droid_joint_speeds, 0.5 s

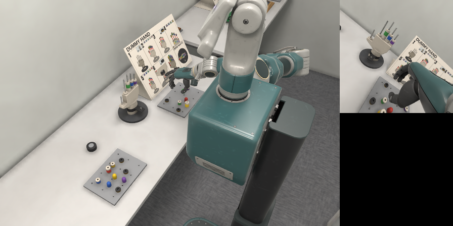R joints -48 64 24 118 37 -30 31, 408 -397 906, 20 -1 -98, 98 1 20, 37, tips 15 23 124, 21 75 126, 4 75 125, -16 134 108, -35 118 92. Torso joints 777. Base. Camera -84 523 1809, 35 -60 -71, -86 -50 0

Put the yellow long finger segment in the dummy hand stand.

[-0.11, -0.06, -0.17, -0.30, 0.07, 0.39, -0.20, 0.61, 0.000, 0.000, 0.000, 0.000, 0.000, 0.000, 0.000, 0.000, 0.000, 0.000, 0.000, 0.000, 0.000, 0.000, 0.000, 0.000, 0.000, 0.000, 0.000]
